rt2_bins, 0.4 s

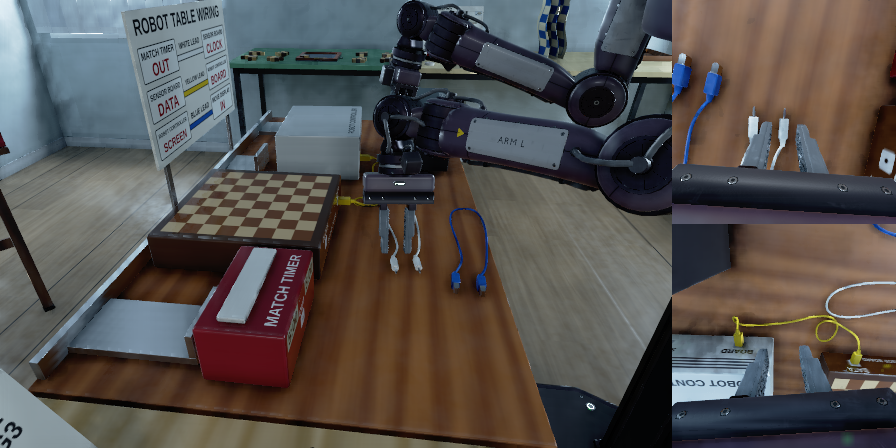R 471 -335 933, 20 4 -98, -20 98 0, 34. L 447 -4 823, -4 31 -95, 99 13 0, 27. Base. Camera 459 613 1216, 12 -86 -50, -99 -14 -1

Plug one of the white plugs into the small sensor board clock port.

0 128 128 128 128 128 128 177 128 128 120 127 128 129 193 128 128 128
